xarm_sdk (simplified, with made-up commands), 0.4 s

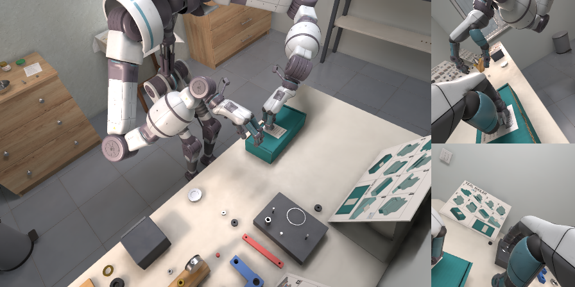R 592 -200 181, 40 3 -91, 91 -13 40, 60, tips 21 18 153, 30 98 155, 6 99 155. L 572 -26 88, 0 -13 -99, 2 99 -13, 0, tips 20 -56 151, 29 -65 155, 6 -62 152. Base. Camera 946 -709 907, -47 44 -77, 76 64 -10
right.set_servo_cartesian([592.3, -199.8, 180.5, 156.5, -4.6, 83.8])
right.set_gripper_position(431)
right.move_thumb(20.8, 17.8, 153.3)
right.move_index(30.0, 98.3, 154.9)
right.move_middle(5.7, 98.7, 154.6)
left.set_servo_cartesian([572.0, -26.2, 88.1, -172.4, 0.3, 179.1])
left.set_gripper_position(0)
left.move_thumb(19.7, -55.7, 150.6)
left.move_index(28.9, -65.3, 154.9)
left.move_middle(6.2, -61.8, 152.3)
base.move(0.0, 0.0, 0.0)

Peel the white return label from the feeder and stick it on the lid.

right.set_servo_cartesian([594.0, -206.5, 181.0, 157.9, -4.0, 84.6])
right.set_gripper_position(664)
right.move_thumb(21.4, 0.3, 153.4)
right.move_index(30.0, 115.9, 155.0)
right.move_middle(5.6, 116.0, 154.6)
left.set_servo_cartesian([572.3, -25.5, 79.3, -172.5, 0.0, 179.1])
left.move_thumb(25.7, -83.9, 137.2)
left.move_index(28.8, -41.0, 143.4)
left.move_middle(6.8, -54.9, 148.7)
base.move(-0.1, -0.1, 0.0)
